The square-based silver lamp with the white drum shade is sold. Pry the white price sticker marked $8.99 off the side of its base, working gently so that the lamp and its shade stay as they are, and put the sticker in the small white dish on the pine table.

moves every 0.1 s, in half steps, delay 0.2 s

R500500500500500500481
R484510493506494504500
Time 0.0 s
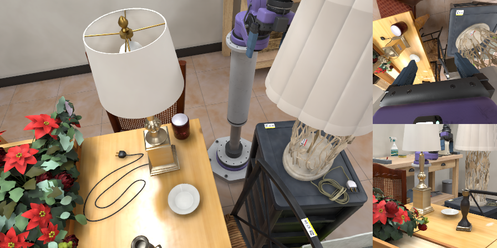C551 R549628414483595475597521514094e544562493

R461526484513482510500
R437538478519472516500e511470443
R420544474523466519500e524468427
R410548476526464522500e530470414
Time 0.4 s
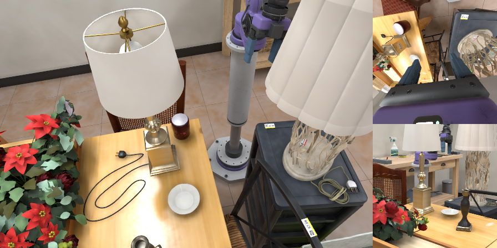C551 R543632412480596480594524525075e544559489

R408548482529462523500e522474407
R412546486531460522500e512482404
R417544489530460520500e504488405
R425540490532460519500e497496408
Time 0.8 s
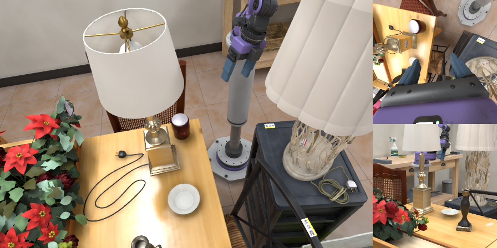C551 R524642407469595494578529555075e549553470

R431538490532460519500e489502411
R437538489531458518500e485508417
R443536489532458515500
R449534486532458515500
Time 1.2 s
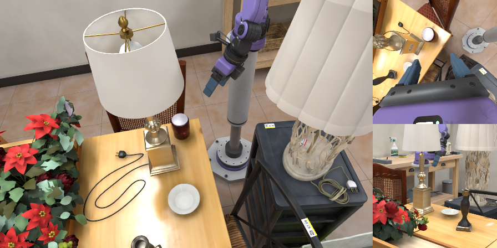C551 R508652405457590505554521582075e547552450

R454534482530458516500
R460534482530458516500
R464534480532458515500
R467534477532458515500
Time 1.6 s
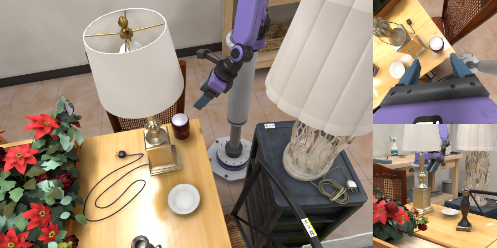C551 R497660402445583511523503597075e541555433

R470534474530458516500
R473532472528458516500
R477532471528458516500
R480532467529458518500
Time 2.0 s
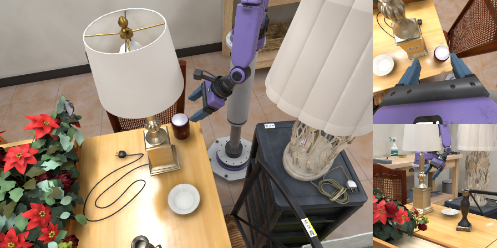C551 R489668396431572510489476597075e536565416

R483532464527458519500
R487532462526458522500
R490530461524458522500
R493528462524458522500
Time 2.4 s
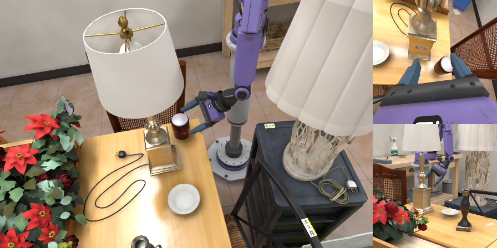C551 R485674390421561502468456584075e535573406

R497528460523458525500
R502528462522460528500
R505526465522462528500
R505518476515472522500
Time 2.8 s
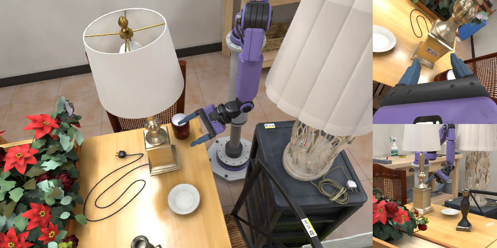C551 R484682380412545483454432558075e535589393

R503508490506486510500
hold
hold
hold
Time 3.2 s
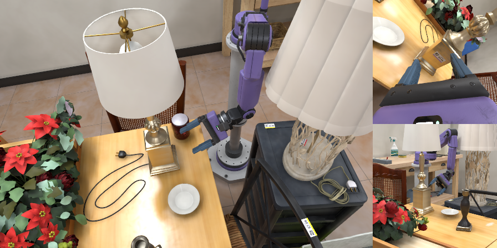C551 R485684377411537474455424546075e535595390

hold
R492508492513498512460
R485516485530496525460
R482518483536494529460
R482516483535494527500
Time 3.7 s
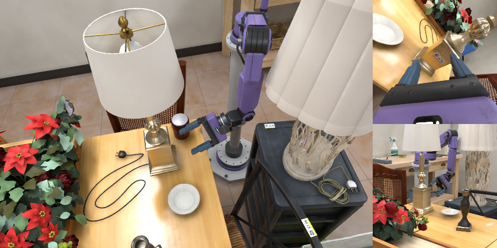C551 R483685376409534476459418540075e535597389

R483512485533494528460
R483510485534494529475
R484508487536494529500
R484506487535494527500
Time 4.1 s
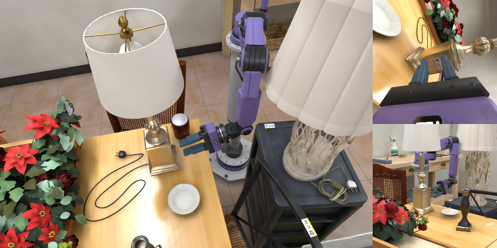C551 R479689372404517479480403511035e534611385

R485504489533494528500
R483502490533494528500
R481502491526496522500
R482500492519496516500e485522511
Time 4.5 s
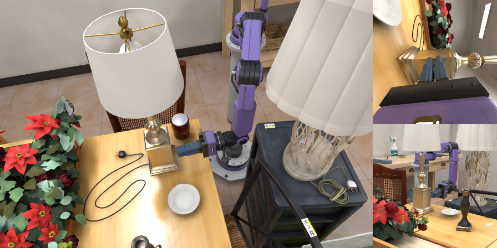C551 R476690370403504478499401488010e532619385

R485500495510498509500
R488500498
R491500499
R493500499
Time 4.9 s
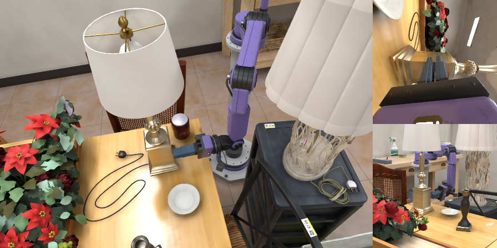C551 R472690368403497476509403476010e529624386

R490500497
R491500499500500500500
R494500500
hold
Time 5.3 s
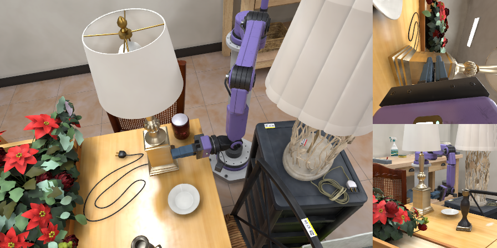C551 R471690368403497476509403476010e528624386

hold
R495498504
R495496509
R495496513
R495498513
R496500510
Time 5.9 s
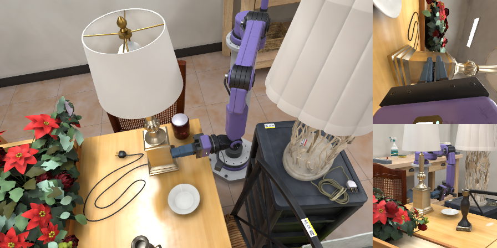C551 R471689369403497476509403475010e527623386

hold
R496500506
hold
hold
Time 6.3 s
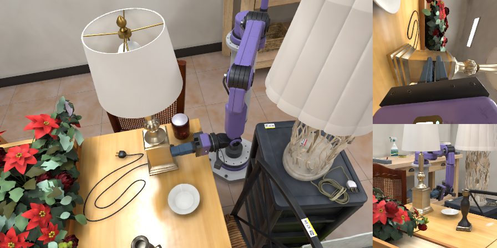C551 R471689370403497476509403476010e527623386

R500500504
R502500504
R504500505
R506500504
R506500504
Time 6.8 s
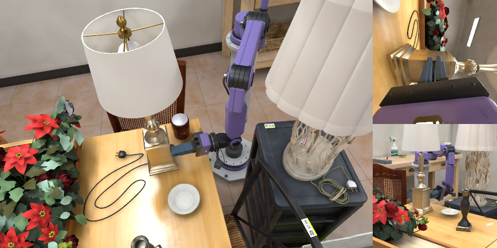C551 R471689370403497476509403476010e527623386

R504500505501500497500
R502500504501500493500
R500500504499502487500
R500498504495504483500
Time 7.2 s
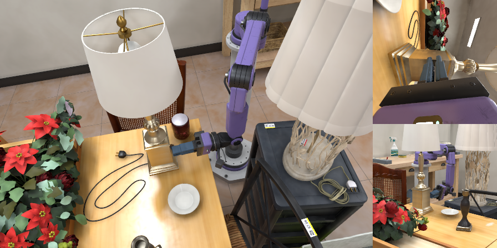C551 R472689371403499475507403475010e528622386

R499498503492504482500
R497498503488504481500
R497498503486504482500
R497498503483506485500
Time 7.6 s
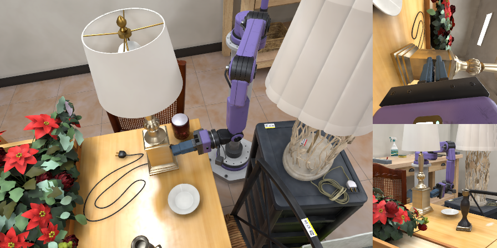C551 R472689371403510477495402480010e528617387

R497498503482506488500
R499498503489504494500
hold
hold
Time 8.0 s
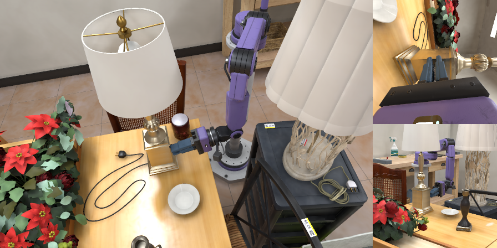C551 R471688371404517478484402492010e527611388

R500498500492500501500
R500496500482502503500
R500496500474502506500
R500496500468502507500
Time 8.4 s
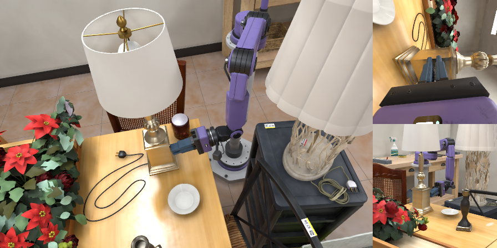C551 R471688372404516478485401497010e527611388

R499496503464502506500
R499496503464502508500
R499496503464504508500
R499496503464506506500
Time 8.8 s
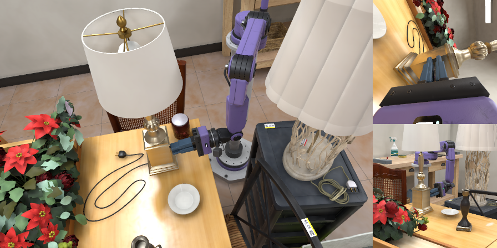C551 R471687372403503477491404525010e527618387

R500498504466506506500
R500498504467506505500
R500498504474506504500
R499498503480504504500
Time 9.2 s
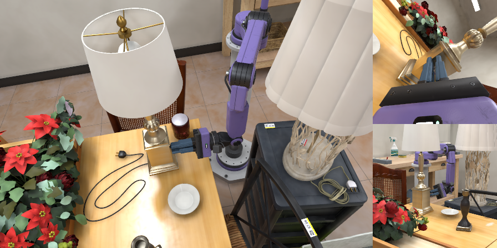C551 R471687372402494481496412547010e528622387

R499500503487502501500
hold
R500500500
hold
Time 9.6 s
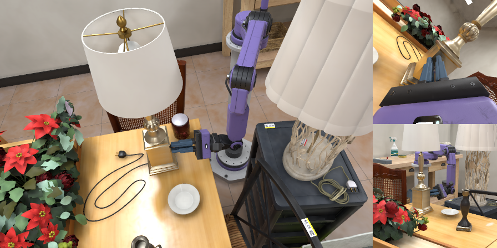C551 R471686373402490485499419559010e529624387

R500500500500500500500
R500500500488504503500
R498498501474508504500
R499498503467508503500
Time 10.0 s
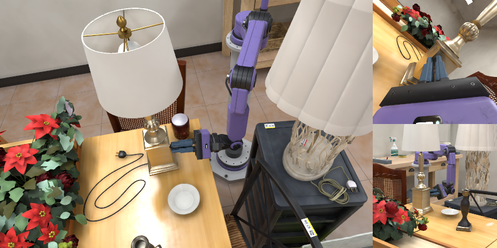C551 R471686373402490485499420559010e529624387

R502498504467508503500
R502498504466510501500
R500500504465510499500
R500500504464506497500
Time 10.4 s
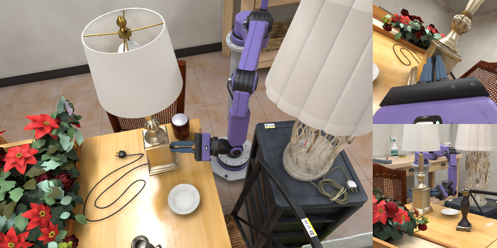C551 R471686374401485495506437577010e530627386

R500500504465504495500
R500500504465504495500
R500502506465504493500
R498504505465502493500
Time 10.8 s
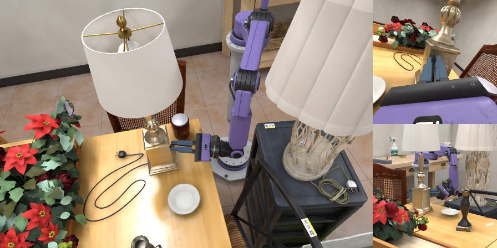C551 R471686375401488505509462592010e532627386

R498506505465500493500
R500508504467500494500
R500508504472500494500
R499506503481500495500
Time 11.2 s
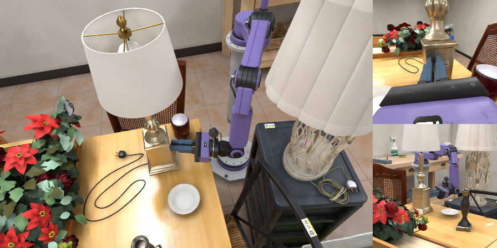C551 R471687376400495508508488599010e532624387

R500504500488500496500
R500502500
hold
hold
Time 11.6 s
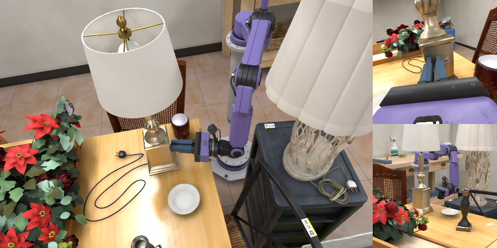C551 R471688376400498508508498600010e532624387

R500502500
R501506502
R499508503
R499506503
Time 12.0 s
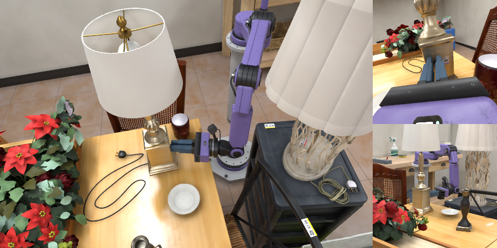C551 R471688376400498508508498600010e532624387

hold
R500502500
R500502500500500500490
hold
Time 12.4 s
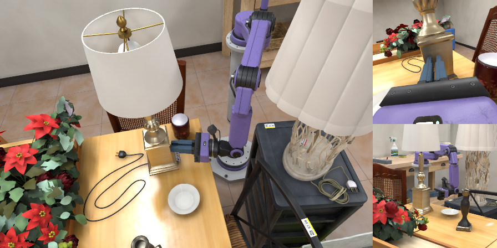C551 R470689377400498508508498600010e532625387

hold
hold
hold
R504500505500498496500
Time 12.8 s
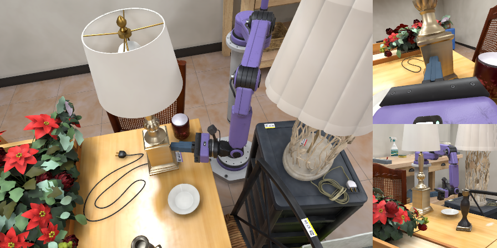C551 R470690377400498508508498600000e532625387

R506500508499496492500
R508500508499494492500
R509498507500490494500
R512498508501486491500
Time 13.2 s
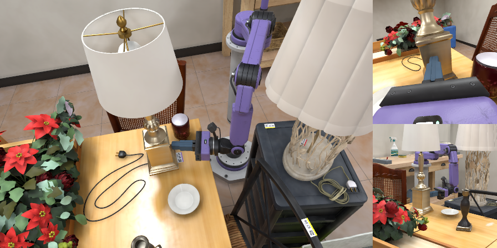C551 R471690378400502506506498600000e532623387

R512500508500486489500
R509500505500490494500
hold
hold
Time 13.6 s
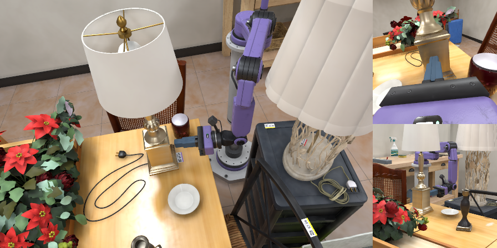C551 R474689379400508496496498600000e533618387

hold
hold
R511504500501498487540
R523510503504496472540
R526516505503496466540
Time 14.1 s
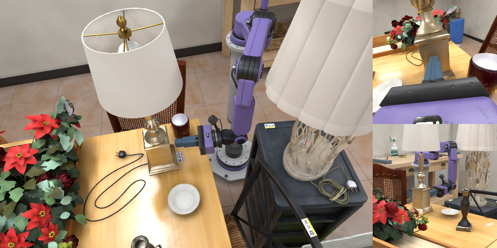C551 R474690379401510495495498600000e533617387

R524520505502496467540
R519520505502494469540
R515522505504494468526
R512524504504496468500
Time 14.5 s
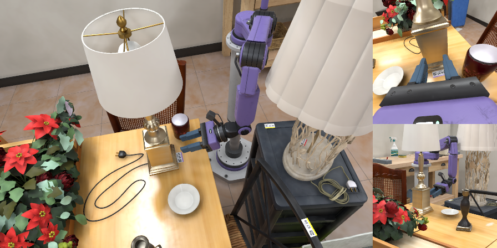C551 R480693380406534492491498600049e535608389

R512526504502496469500
R508526503502496469500
R506526504502494469500
R503526501503494471500
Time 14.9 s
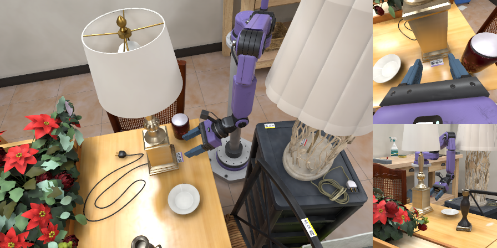C551 R483699381417555490487499599065e532600391

R501526502503496477500
R500516500501498487500
hold
hold
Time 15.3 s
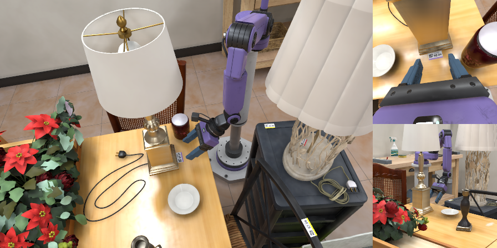C551 R483704381430570488483499599065e526597394

hold
R483508496497500510495
R469518493496498517500
R465520495496496521500
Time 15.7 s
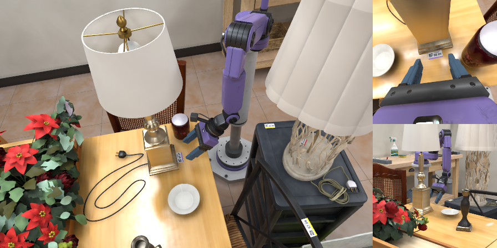C551 R483704381430570488483500599065e525597394

R468518496497496523505
R477516497497496519500
R484514498496498512500
R491512499
